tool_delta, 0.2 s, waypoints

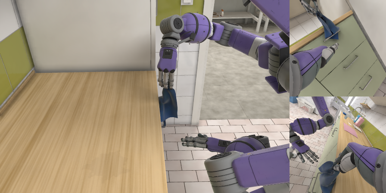R 85 466 803, 0 100 0, -24 0 -97, 0, tips 14 38 125, 22 50 126, 4 50 126, -12 47 122. L 222 736 701, -43 88 18, 82 47 -33, 28, tips 55 -104 75, 26 -140 101, 5 -154 102, -18 -145 97. Camera 1418, -1 54 84, 100 2 0

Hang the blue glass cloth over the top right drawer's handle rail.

R500500500t502514495i498491497m500497498r500500500 L511488501500500500499t500500500i500497497r500500500
